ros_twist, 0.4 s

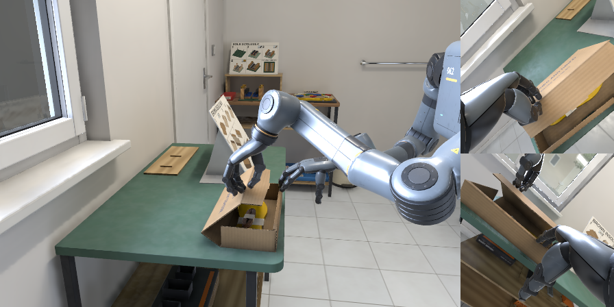R 470 -128 51, 35 -1 -93, 93 4 35, 96, tips 17 -13 122, 29 104 124, 6 107 124, -18 107 121. L 609 44 137, -18 1 -98, -97 16 17, 7, tips 19 -47 116, 26 -70 124, 6 -71 123, -16 -80 121. Base. Camera 546 909 489, 13 -95 -29, -99 -13 -1

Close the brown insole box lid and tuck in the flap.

right_twist: {linear: {x: 0.000, y: 0.000, z: 0.000}, angular: {x: 0.00, y: 0.00, z: 0.00}}
right_gripper: {position: 0.087}
right_thumb: {thumb_x: 0.000, thumb_y: 0.000, thumb_z: 0.000}
right_index: {index_x: 0.000, index_y: 0.000, index_z: 0.000}
right_middle: {middle_x: 0.000, middle_y: 0.000, middle_z: 0.000}
right_ring: {ring_x: 0.000, ring_y: 0.000, ring_z: 0.000}
left_twist: {linear: {x: -0.025, y: -0.005, z: -0.032}, angular: {x: -0.04, y: -0.68, z: 0.00}}
left_gripper: {position: 0.047}
left_thumb: {thumb_x: -0.005, thumb_y: 0.081, thumb_z: 0.020}
left_index: {index_x: 0.002, index_y: -0.040, index_z: 0.004}
left_middle: {middle_x: 0.000, middle_y: -0.024, middle_z: 0.005}
left_ring: {ring_x: 0.000, ring_y: 0.000, ring_z: 0.000}
cmd_vel: {linear: {x: 0.000, y: 0.000}, angular: {z: 0.000}}
